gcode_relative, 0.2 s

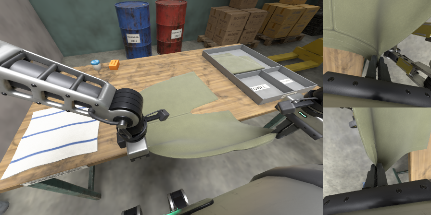R 187 -432 124, 0 0 -100, 100 0 0, 4. L 283 -4 79, 0 0 -100, -100 0 0, 6. Base. Head -17 49. Camera 115 -23 466, 63 -20 -75, -30 -95 0

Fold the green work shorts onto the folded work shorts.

T1 G91 G1 X17.6 Y0.3 Z24.5 A0.0 B0.0 C0.0 S0.7
T2 G91 G1 X6.9 Y0.2 Z9.5 A0.0 B0.0 C0.0 S7.3
